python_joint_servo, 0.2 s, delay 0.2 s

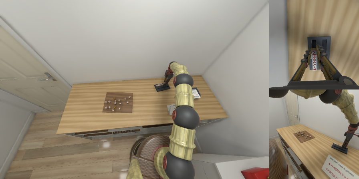R joints -1 64 16 43 0 57 -120, 836 23 912, 0 0 -100, -86 -52 0, 19. Torso joints 355. Base. Camera 51 211 1833, 53 14 -84, 26 -96 0
arm.servo_j([-0.026, 1.117, 0.274, 0.749, 0.006, 0.997, -2.092])
arm.gripper.move(0.019)
torso.move(0.355)
base.move(0.000, 0.000, 0.000)

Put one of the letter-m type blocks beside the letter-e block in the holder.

arm.servo_j([-0.027, 1.109, 0.283, 0.759, 0.008, 0.979, -2.092])
arm.gripper.move(0.013)
